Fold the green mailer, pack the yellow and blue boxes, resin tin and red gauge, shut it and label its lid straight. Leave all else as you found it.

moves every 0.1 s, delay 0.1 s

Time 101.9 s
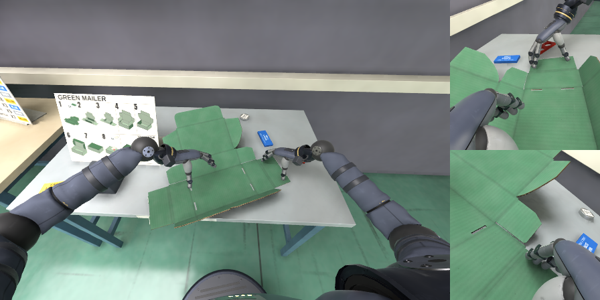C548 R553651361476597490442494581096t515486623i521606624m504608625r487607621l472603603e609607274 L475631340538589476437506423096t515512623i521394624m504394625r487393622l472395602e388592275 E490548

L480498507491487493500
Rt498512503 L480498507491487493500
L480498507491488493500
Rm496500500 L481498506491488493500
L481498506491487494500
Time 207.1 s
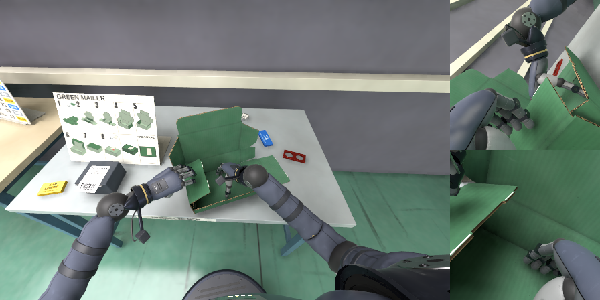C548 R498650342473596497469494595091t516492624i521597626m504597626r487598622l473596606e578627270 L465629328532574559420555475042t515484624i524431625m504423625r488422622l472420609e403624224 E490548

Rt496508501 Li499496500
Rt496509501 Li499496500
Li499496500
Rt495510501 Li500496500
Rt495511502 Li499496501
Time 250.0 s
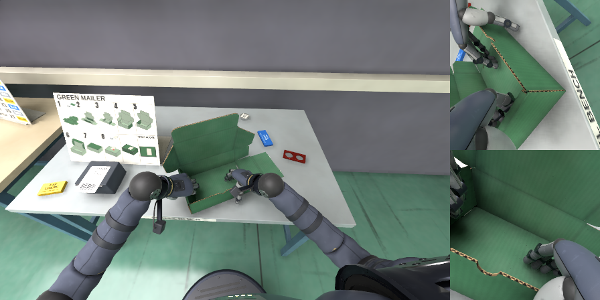C548 R507651334474596497465493593086t515496624i521597626m504597625r487598621l473596606e588626262 L458643325467589532409479463064t515478623i521398625m504399626r487405621l472405607e409624246 E490548

Rt500500499 L506502505504500489500t500498500i500508501m500502500r500501500l500501500
L507502505504500489500i500506501m500502500
L508501505504500490500t500498500m500502500r500501500
Rt500499500r500498500 L507501504504500493500t500498500i500503501m500502500r500501500e505504490
Rt500499501 L504501503502500496500r500501500l499497499
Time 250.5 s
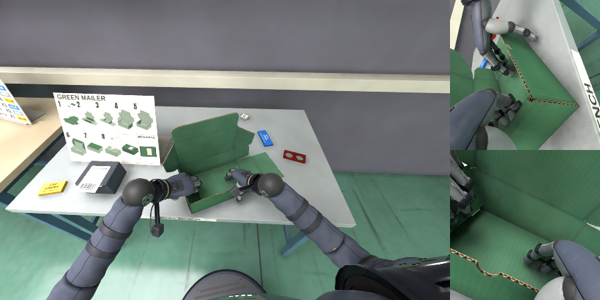C548 R507651334474596497465494593086t515496624i521597626m504598625r487598621l473596606e588626262 L463643327483591539407499462057t515476623i521405626m504402626r487406621l473409609e409626240 E490548

Li500502500r500501500
Lr500501500
Lt500499500i500502500m500501500r500501500
Rt500501501r500499501 Lr500501500l499500500
Rt500501500 Lr500501500l500501500
Lt500499500m500501500r500501500
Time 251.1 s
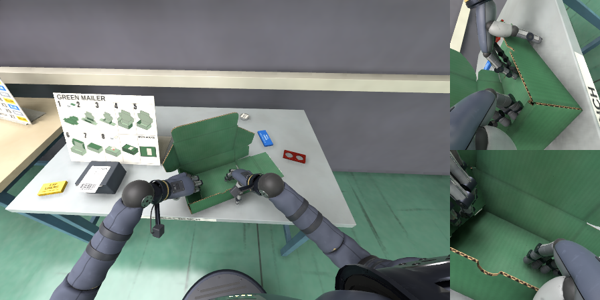C548 R507651334474596497465493593088t515495625i521597626m504598625r487598622l473596606e588626262 L463643327484591539407500462054t515474623i521406626m504404626r487407621l473409609e409626239 E490548

Rt501502500 Li500502500r500501500
Li500503500r500501500
Rt500501500 Lr500501500
Lt500499500m500501500r500501500
Lr500501500l499497499
Rm497498502 Lr500501500
Lt500499500i500503500m500501500r500501500
Lr500501500
Rr501499500 Lr500501500l499499500
Lt500499500i500503500m500501500r500501500
Rm497498501 Lr500501500
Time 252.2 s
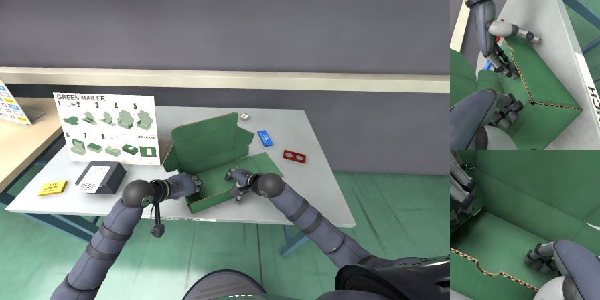C548 R507651334474596497465493593086t515497625i521597626m504597626r488597622l473596606e588626262 L463643327484591539407500462050t515472623i521408626m504406626r488410621l472410609e409626239 E490548

R501506500 L502501502t500499500i500503500m500501500r500501500
R501496500t500500499r499501500 L505501503t500499500m500501500r500501500
R502482501495500499500t500499500m497498501 L506500504t500499500i500503501m500501500r500501500
R502464503496500499500m499499500 L505500503t500499500m500501500r500501500
R504456505495499499500m501501499 L503500501t500498500i500502500m500501500r500501500
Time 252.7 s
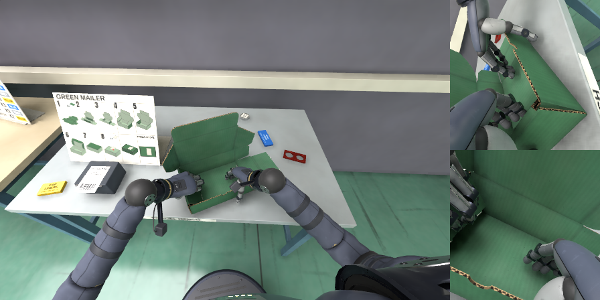C548 R508643334475597493465498594086t515496624i521597626m501596626r487598622l473596606e587624266 L465643328484591539407500462048t515472624i521411626m504407626r488412621l472409609e411627240 E490548

R508458509493497499500m503501499 Lt500496499i500502500m500502500r500501500
R517469515493496501500 Lt500495499i500503500r500502500
R528485522496496506500 Lt500494499i500504500m500502500l500501500
R537497525498497511500 Lt501493499i500505500r500502500
R541502525500497513500 Lt501493498i500506500m500502500r500502500
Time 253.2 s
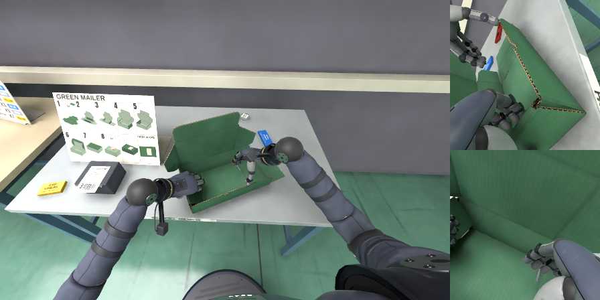C548 R519629342469593482459503591086t515496625i521597626m504597625r487598622l473596606e594618275 L465643328484591539407500462042t515468623i521412626m504410626r488414621l472411609e411627240 E490548

R540503526501497513500 Lt501492498i500507500m500503500r500502500l500502501
R538505528501497514500 Lt500492498i500507500m500504500r500502500
R535508529500497514500e503498499 Lt500492497i500507499m500504499r500502500
R530510531499496515500 Lt500491497i500508499m500504499r500502500l500499500
R524512533499495516500 Lt500490497i500509499m500504499r500503500
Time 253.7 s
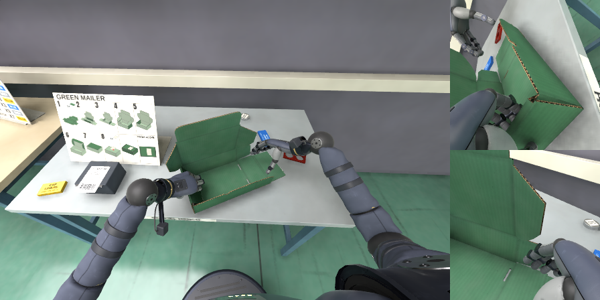C548 R538632358446582480454492588086t515496625i521597626m504597625r487598622l473596606e599615273 L465643328484591539407500462031t516462622i521417625m504415625r488417621l473412610e411627240 E490548

R520514534499494515500 Lt500490497i500509499m500503500
R511516534499494515500 Lt501489497i500511499m500503500r500503500
R498519534500495515500 Lt501489496m500503500r500503500
R484521527502495513500 Lt501488496i500513499m500503500r500503500
R473519513503496511500 L500500500t501488495i500514499m500503500r500503500
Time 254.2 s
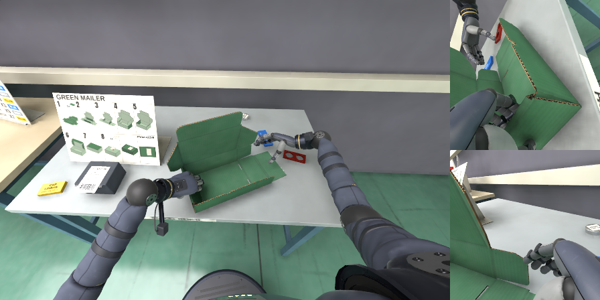C548 R538641376427562472448476582086t515496625i521597626m504597625r487598622l473596606e585613291 L465643328484591539407500462024t516459622i521418625m504420625r488422621l473412610e411627240 E490548

R475514502502498507500 Lt501486495r500503500
R487508499 Lt502485494i499515498m500503500r500503500
Lt502484493i499516497m500503499
Lt502483493i499518497m500504499
Lt502482492m500505499r500499500
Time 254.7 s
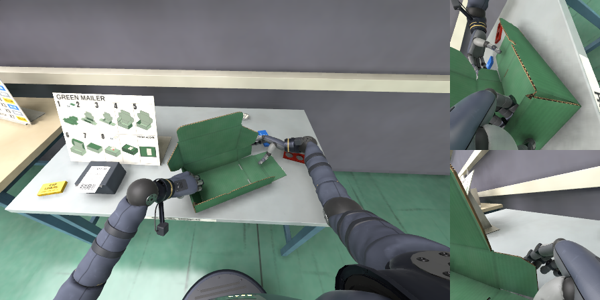C548 R533644376424559472449472581087t515496625i521597626m504597625r487598622l473596606e579614294 L465643328484591539407500462022t516458622i521420625m504422624r488425621l473412610e411627240 E490548

Lt502481491i500518497
Lt502480491i500519497m500505499r500501500
R501500499 L501499499t503479490r500503500
L501499498i500520497m500506499
Lt503478489i500521496r500501500
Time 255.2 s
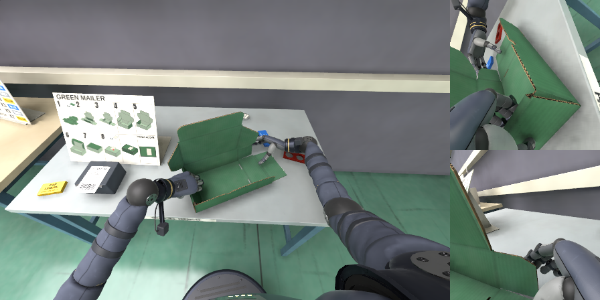C548 R533644376424559472449473581087t515496625i521597626m504597625r487598622l473596606e580614293 L466643328485591539407500462020t516457621i521420625m504422625r488426622l473412610e411627240 E490548

hold
Lt503477488i499522495m500506498
R499500499500500501500 Lt502479490i499519497
R492503496501499502500 L499500500501500498500t501486494i499515498m500504499
R482507491502498504500 L498500499502500496500t501491497i500512499m500502500r500499500
R477508486503498505500 L497501498502499495500t500494498i500510499m500501500
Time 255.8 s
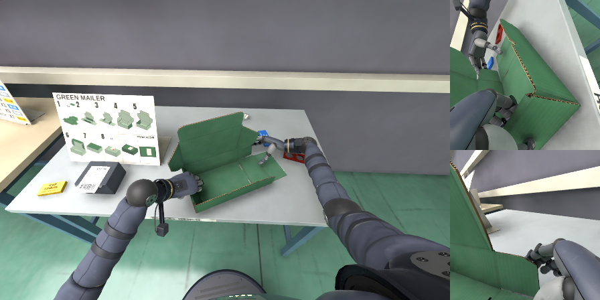C548 R531645375423558472448471581087t515496625i521597626m504597625r487598622l473596606e577615292 L465643328486591540407503462021t515457622i521420625m504422624r488425622l473412610e410627238 E490548

R477506484503499504500 L497501498502499494500t500496499i500508499m501500500
R485506488502500503500 L498501498503500494500t500497499m500499500
R494508494502500502500 L499501499503500495500r500502500l500498499
R499509497t497500500 L499501500t501497499i499506499r500501500
R499511497t495499499 L499501500500500498500i500505499r500501500
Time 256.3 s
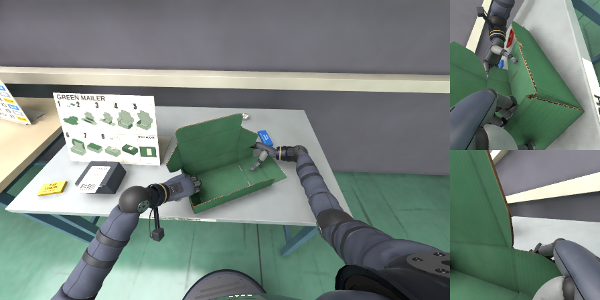C548 R523648370420554474449464578085t521498625i521598625m504597625r487598622l473596606e575619288 L465644327495590544409513462023t515460623i521422625m504421625r488425622l473413610e409627233 E490548

R500510495t492498499 L500501500500500499500
R500508493t489496499 Lt501497499i500503500
R501507491t487494499
R501508491t487492498
R501508493t486489497
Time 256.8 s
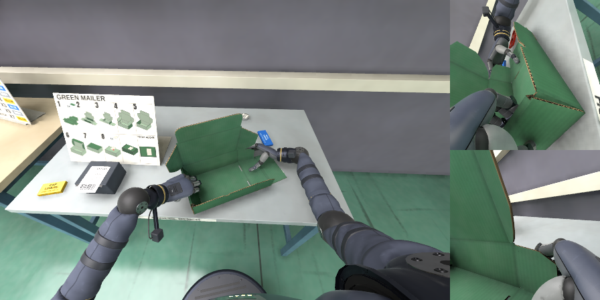C548 R524648368420554473449464578078t521504626i521598625m504597625r487598622l473596606e576620286 L465644327496590544409514462023t515460623i521422625m504421625r488425622l473413610e409627233 E490548

R500508495t485486496i500499500 L500501501
Rt484484496
Rt484483495i500499500
Rt483481495
Rt483480494
Rt482479493 Lt502497500
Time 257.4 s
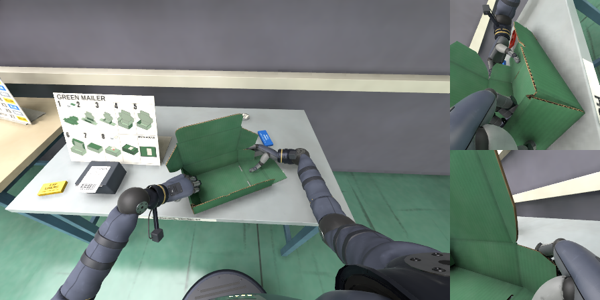C548 R524648367420554474450464579078t519504626i521597625m504597625r487598622l473596606e576621285 L465644327496590544409514462023t515460623i521422625m504421625r488425622l473413610e409627233 E490548

Rt481478492
R500510496502498500500t481478492
R500510496503496500500t481479492 Lr500501500
R500510496503493501500t480478491 Li500504500
R499510495503490501500t479477490
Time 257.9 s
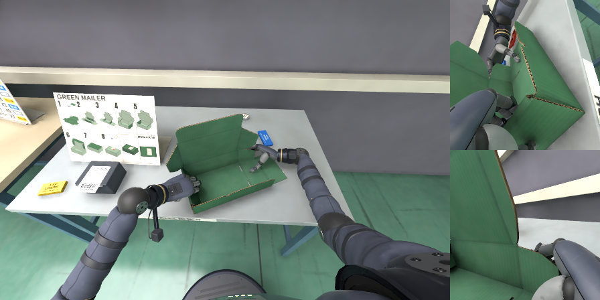C548 R524647367420553472448462576081t518502625i521597625m504597625r487598622l473596606e575620288 L465644327496590544409514462023t515460624i521422625m504421625r488425622l473413610e409627233 E490548

R498510495504489501500
R499510495504489501500t479479491
R499510495504488501500t478482492
R499510494505488501500t477484492 Lt501496498m500501500
R499509495505490501500t476486493i502496502
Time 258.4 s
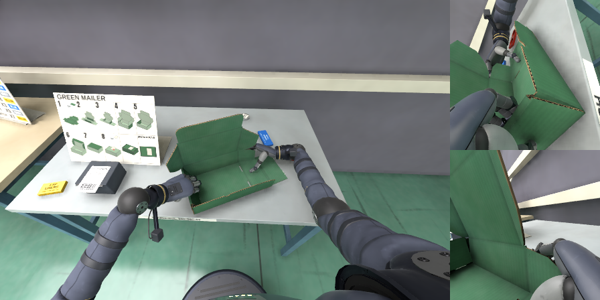C548 R522647366425552460436457564084t520500625i519600624m504597625r487598622l473596606e572613299 L465644327496590544409514462023t515460624i521423626m504421625r488426622l473413610e409627233 E490548

R499509495504492501500t476487493i503495502 Lt501496499r500501500
Rt478487494i503493502 Lt501497499
R501509496503497500500t478487493
Rt480487494i504492501
Rt477487493i504491501
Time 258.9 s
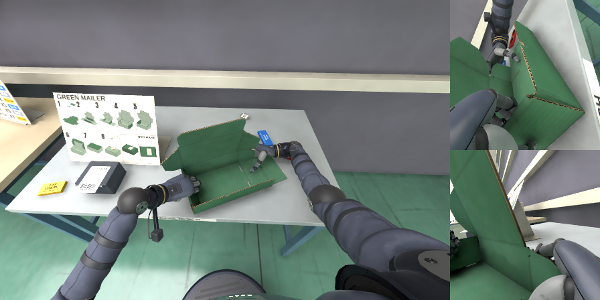C548 R522647366427551455433455559083t521501625i519601625m504597625r487598622l473596606e570610302 L465644327496590544409514462022t515460623i521423626m504422625r488426622l473413610e409627233 E490548

Rt478487494 Li499503499
Rt479486494i504491502
Rt480486494i504491502
Rt481486494i504490502
Rt483486494i503490502
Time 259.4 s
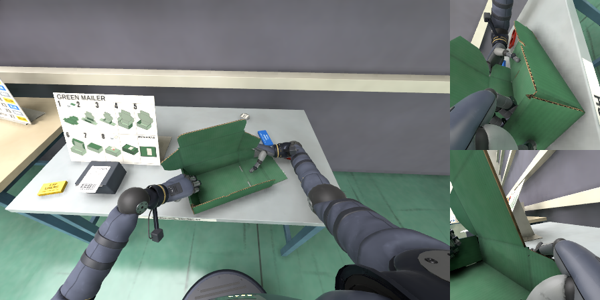C548 R522647366427552455433455559083t522500625i521599625m504597625r487598622l473596606e570610302 L465644327496590544409514462022t515460623i520424625m504422625r488426622l473412610e409627233 E490548

Rt484486495
Rt485486495i502490502
R501508495t486486495 Lt501493498i500504500m500501500r500502500
Rt487487495 Lt502483493i500510499m500504500r500503499l499498500
Ri502490502 L500501501499500501500t504472486i500517497m500507499r500504499l499499500
